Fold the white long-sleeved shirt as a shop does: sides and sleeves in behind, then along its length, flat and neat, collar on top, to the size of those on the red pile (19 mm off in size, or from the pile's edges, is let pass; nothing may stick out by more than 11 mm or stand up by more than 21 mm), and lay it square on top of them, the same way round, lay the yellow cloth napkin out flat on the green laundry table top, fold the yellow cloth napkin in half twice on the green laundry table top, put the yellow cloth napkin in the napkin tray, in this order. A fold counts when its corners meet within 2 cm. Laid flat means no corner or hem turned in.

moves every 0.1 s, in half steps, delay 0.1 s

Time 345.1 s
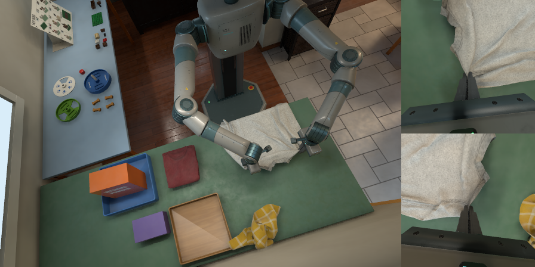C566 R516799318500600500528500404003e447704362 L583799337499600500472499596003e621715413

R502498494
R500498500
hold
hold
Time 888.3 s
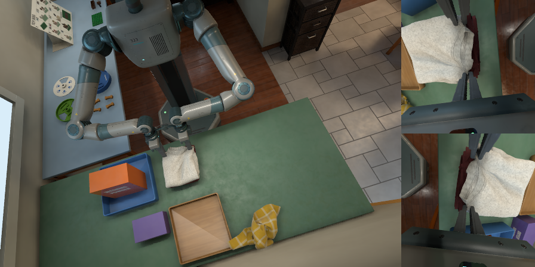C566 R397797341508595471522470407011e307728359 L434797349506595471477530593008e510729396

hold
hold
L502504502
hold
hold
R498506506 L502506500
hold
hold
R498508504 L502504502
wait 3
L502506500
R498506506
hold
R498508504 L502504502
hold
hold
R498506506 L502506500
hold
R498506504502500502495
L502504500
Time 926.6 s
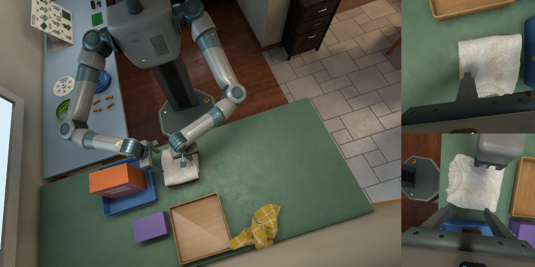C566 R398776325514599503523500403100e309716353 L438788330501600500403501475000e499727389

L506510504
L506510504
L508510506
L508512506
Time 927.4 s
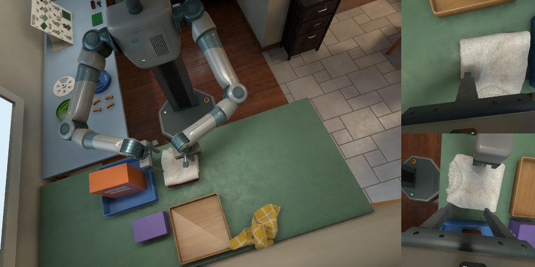C566 R398776325514599503523500403100e309716353 L440792331501600500403500476000e501729391

hold
hold
L500490500
L502482500500502502500
L502472502502504502500
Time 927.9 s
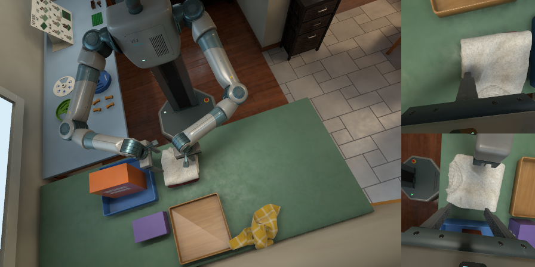C566 R398776325514599503523500403100e309716353 L440792331501600500403500476000e501729391

L506468504502510500514e506476492
L506472506500520500507
L508480506500532500509
L510490510500538500500
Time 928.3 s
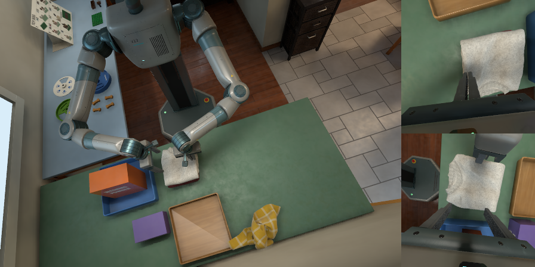C566 R398776325514599503523500403100e309716353 L441787332500600500401500483004e502726390

L512492512500542500503
L513494517500542500500
L513494519500542500503
L513494521500542500500
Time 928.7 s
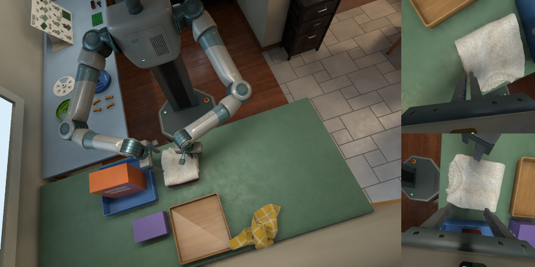C566 R398776325514599503523500403100e309716353 L443786333500600500400500508014e505724391

L513494521500542500503
L513494521500542500500
L513494519500542500504
L511496518500542500500
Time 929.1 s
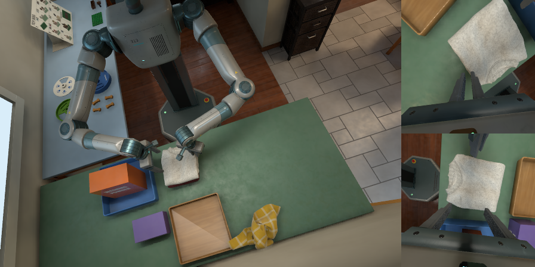C566 R399776325514599503523500403100e309716353 L445785337500600500406500534021e509723392

L509498516500542500500
L509500516500540500500
L509500518500540500504
L509502518500542500500
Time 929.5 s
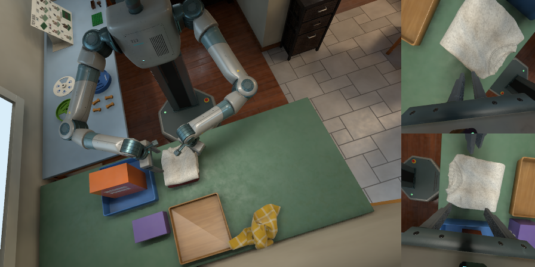C566 R399776325514599503523500403100e309716353 L447785339500600500417500556025e512722394

L511502520500542500500
L511504520500542500500e516490507
L509504520500542502503
L507508518500542502500
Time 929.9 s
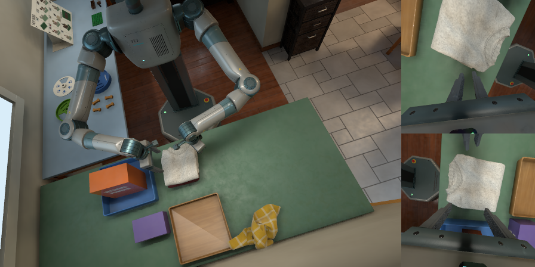C566 R399776325514599503523500403100e309716353 L449786342500600500434500575028e515721395

L507510516500542500500
L507514516500542500500
L503516516500542500504
L501518514500542500500
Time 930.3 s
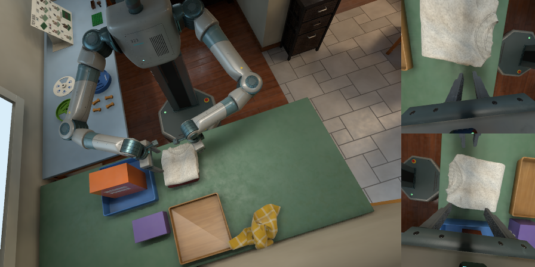C566 R399776325514599503523500403100e309716353 L450788345500600500456500590032e517720397

L500520512500538500500
L498528510500528500500
L496536508
L496536506
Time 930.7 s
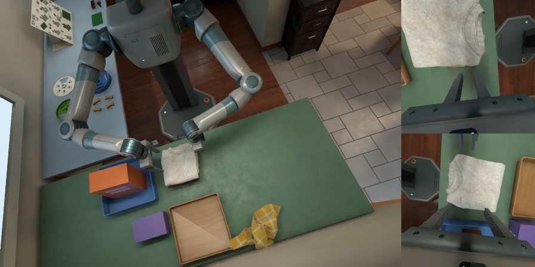C566 R399776325514599503523500403100e309716353 L450793347500600500475500597032e518721397

L498528504
L498516502
hold
hold
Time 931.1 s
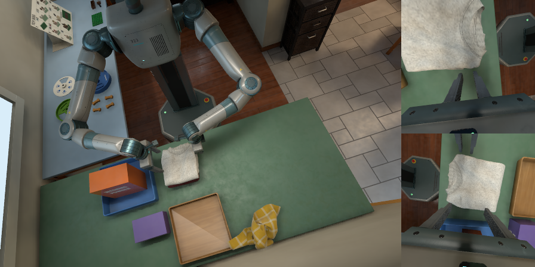C566 R399776325514599503523500403100e309716353 L449798347500600500476500597032e517724398

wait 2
L496498500
L492498500
L488498498
L486498499
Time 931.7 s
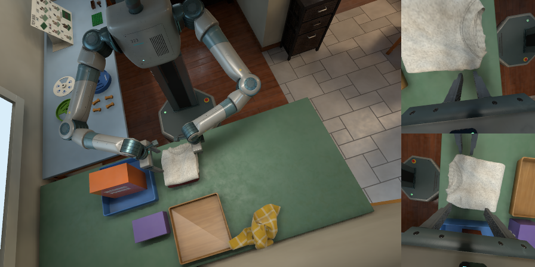C566 R399776325514599503523500403100e309716353 L448798346500600500476500597032e516724398

L486498499
L486498499
L486498499
L486498499
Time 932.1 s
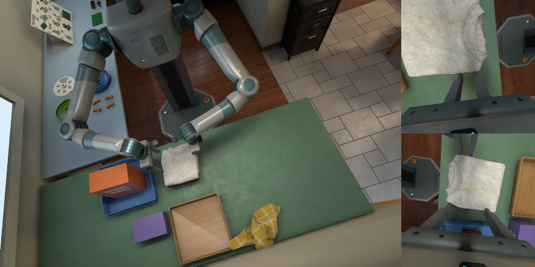C566 R399776325514599503523500403100e309716353 L446798346500600500476500597032e515724397

L488498500
hold
L496500502
hold
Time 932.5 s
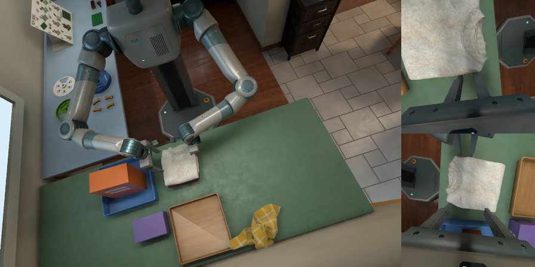C566 R399776325514599503523500403100e309716353 L444798346500600500476500597032e513725396

hold
L500498502
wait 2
L510496502
L518494505500500500506
L528488507498494500500
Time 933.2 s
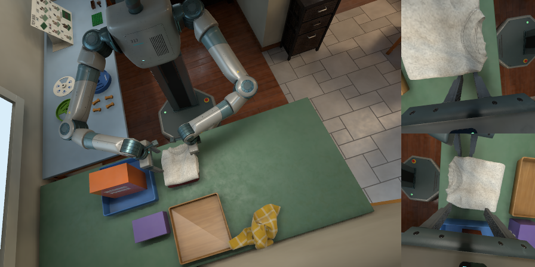C566 R398776325514599503523500403100e309716353 L444798346500600500476500597032e513725396

L532480509498488500517
L530468507500476500500
L526456503500468500512
L516450501500462500500e510476498
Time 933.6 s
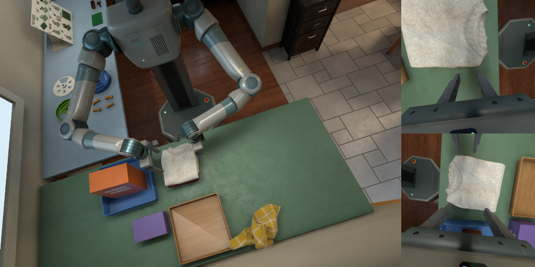C566 R399776325514599503523500403100e309716353 L450794347500600499467501594062e517723398

L510450498500462500507
L506452496500460498500
L506456494502460500508
L502458492500460500500
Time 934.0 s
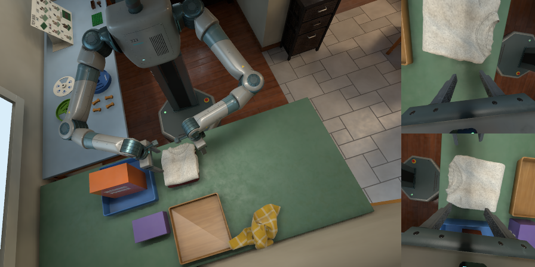C566 R399776325514599503523500403100e309716353 L451786346500600499446501584077e519719398

L500460490500462500508
L498460490500462500500
L496462490500462500507
L496464488500460500500
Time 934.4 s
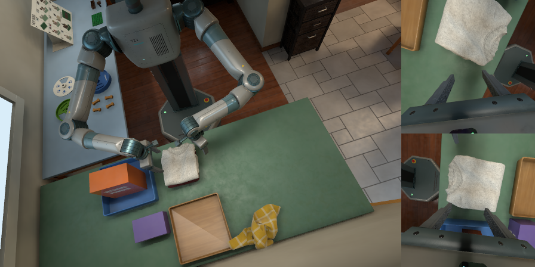C566 R399776325514599503523500403100e309716353 L452779344500600499428501569092e519717397

L494466488500460500508
L495468484500460500500
L491470482500462500507
L491474480500462500500
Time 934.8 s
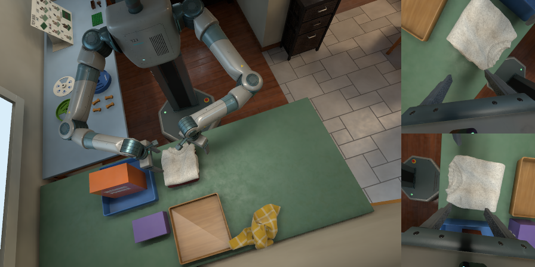C566 R399776325514599503523500403100e309716353 L451773341500600500413500549107e517716395

L491478480500464500500
L491482484500472500500
L494488488500480500500
L496494494
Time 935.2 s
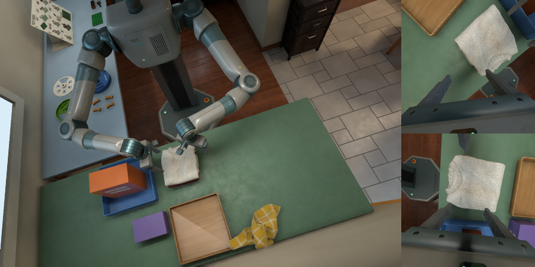C566 R399776325514599503523500403100e309716353 L449770337500600500405500531107e514715392

L498496498500496500506
hold
hold
L500498502500500500497
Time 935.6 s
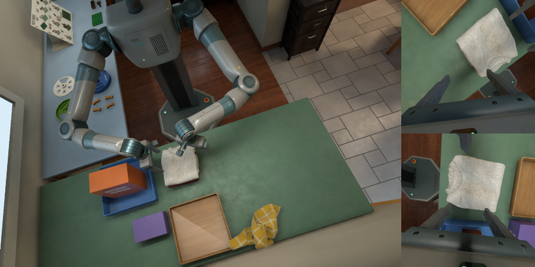C566 R399776325514599503523500403100e309716353 L449770337500600500404500528113e513714391

hold
hold
hold
R504502496498500502494
R508506488498500504475
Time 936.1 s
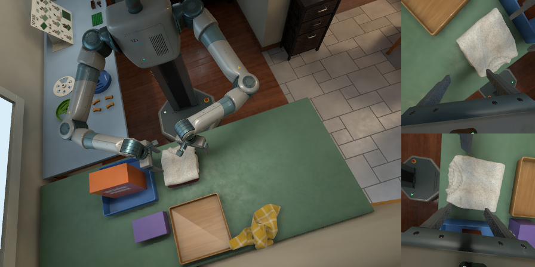C566 R399776325514599503523500403100e309716353 L449770337500600500404500528110e512714391

R515514475498500508500
R519522463498500512482
R522528455498500512500
R522530455498500512489
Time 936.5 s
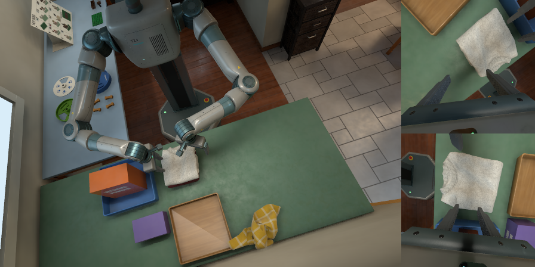C566 R401779320509600502524500403057e315716351 L449770337500600500404500528110e512714391

R520530455
R520530457498502504496
R515526467
R511520476498500500500
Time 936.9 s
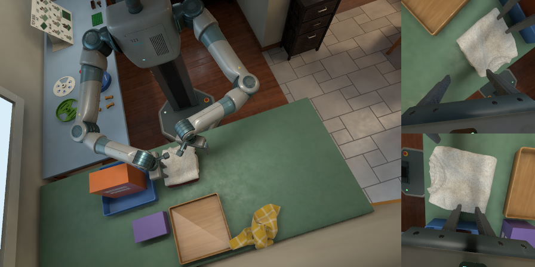C566 R405785312505600502523501403042e324717350 L449770337500600500404500528110e512714391

hold
hold
hold
R500498502
hold
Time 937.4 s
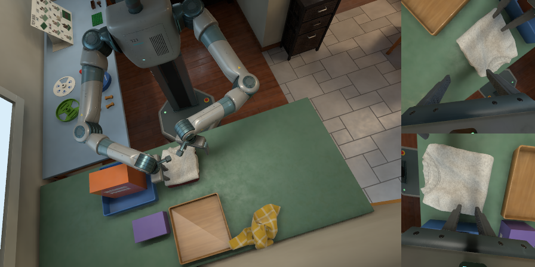C566 R406787309505600501523500403042e327718349 L449770337500600500404500528110e512714391

hold
R500500502
R502506502
R502510502
R502512502
R500512502
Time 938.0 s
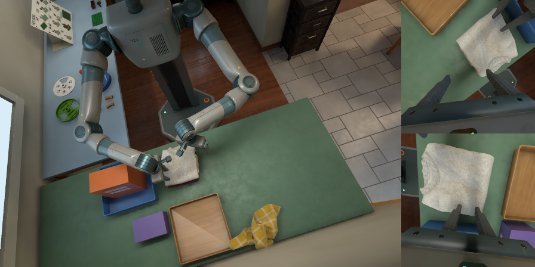C566 R406788309505600501523500403042e327718350 L449770337500600500404500528110e513714391

R500512502
R500512502
R500514502
R500514502
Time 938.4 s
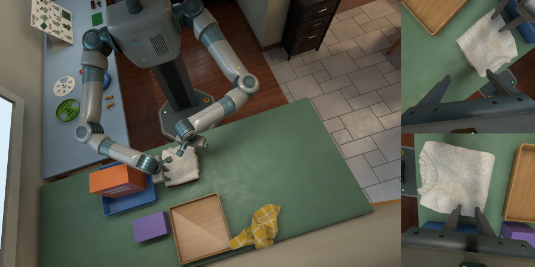C566 R406791309505600501523500403042e328719350 L449770337500600500404500528110e513714391

R500516500
R500514500
R500514500
R500512500
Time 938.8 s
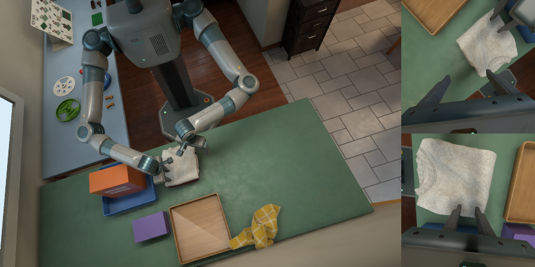C566 R406793309505600501523500403042e328721350 L449770337500600500404500528110e512714391

R500512500
R498512500
R500498502
hold
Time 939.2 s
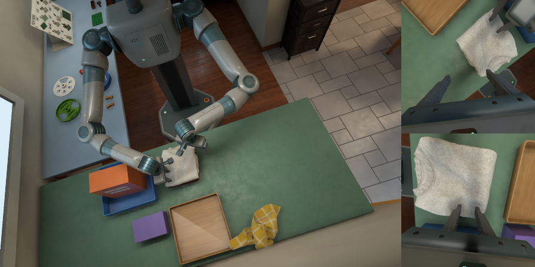C566 R406795309505600501523500403042e329721351 L449769337500600500404500528110e512714391

hold
hold
hold
hold
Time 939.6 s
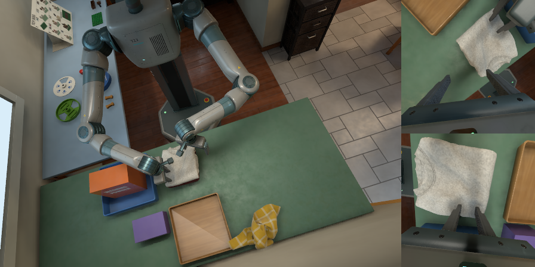C566 R406794309505600501523500403042e329721350 L449770337500600500404500528110e512714391

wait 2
R496492502
R494480504
R496462502
R498446502500502500515
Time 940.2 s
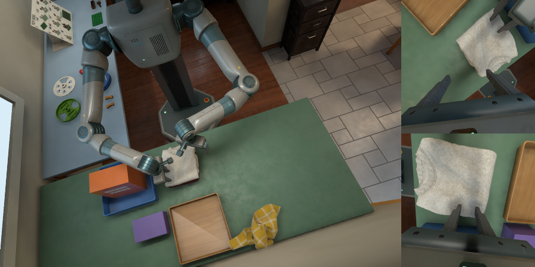C566 R406793309505600501523500403042e328721350 L449770337500600500404500528110e512714391

R498434504500512500500
R498432510500524502523
R496432512500532504500
R495434516500538504516
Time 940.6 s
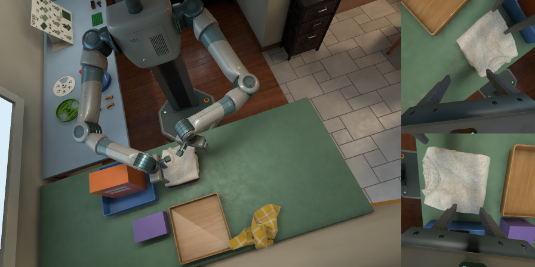C566 R405783309505600501517500401073e327717349 L449770337500600500404500528110e513714391

R495434520500540504500
R495436526500542504516
R497442530502540504500
R497448532502538504505
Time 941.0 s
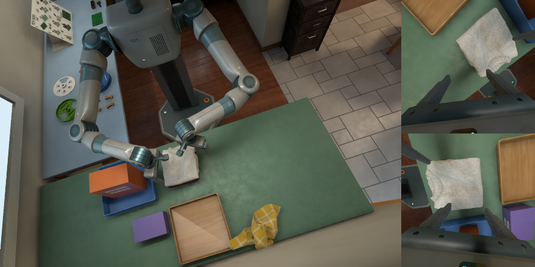C566 R405772312502600499493499400105e326712348 L449770337500600500404500528110e513714391

R497460526502530504500
R497474520500522502500
R498486512500512502500
hold
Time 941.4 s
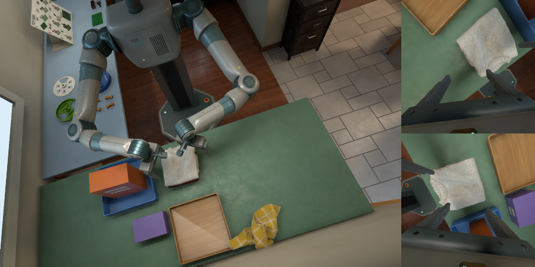C566 R404765316500600499474500403110e325710348 L449770337500600500404500528110e512714391

hold
hold
hold
B502505500
B507513500
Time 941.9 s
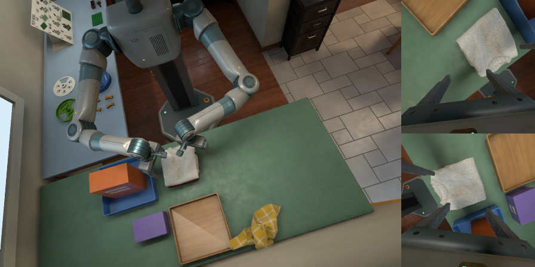C566 R404764317500600500472500404110e325710348 L449770337500600500404500528110e512714391

B512523500
B516532500
B520541499
B524547499
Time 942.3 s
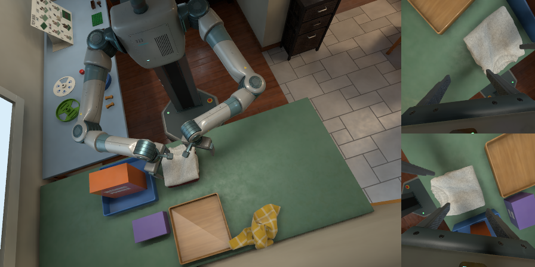C566 R413764315500600500472500404110e336710345 L458770334501600500404501528110e523714389

B526552500
B528556500
R500498504 B529558499
B530559499
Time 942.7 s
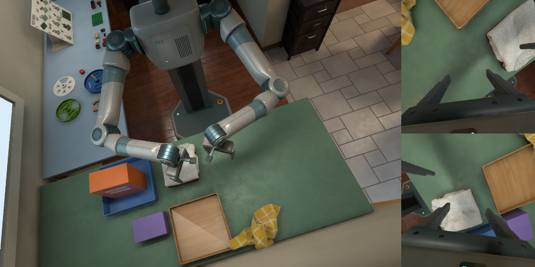C566 R438764309500600500472500404110e360710340 L483770329500600500404500528110e547714383

B530559500
B528556500
B526552500
B524547500
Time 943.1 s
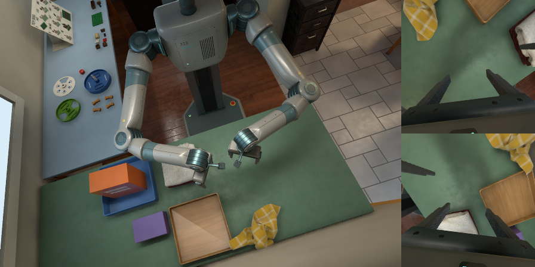C566 R466764302500600500472500404110e387710333 L511770322500600500404500528110e575714376

B520541500
B516533500
B512524500
B507514500
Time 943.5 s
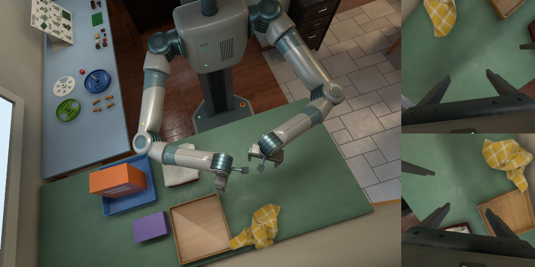C566 R486764298499600500472499404110e407710329 L531770317500600500404500528110e595714372

hold
hold
hold
hold
